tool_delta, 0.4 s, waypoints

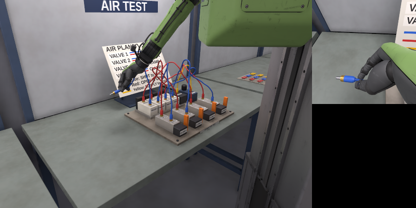R -152 318 914, -32 81 -49, -57 25 78, 0, tips 20 38 125, 21 57 126, 6 33 91, -11 40 108. Base. Camera 1361, 0 39 92, 100 0 0

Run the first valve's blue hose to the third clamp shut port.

R499500500t500504499i499495499m500500501r501498498 B500500501
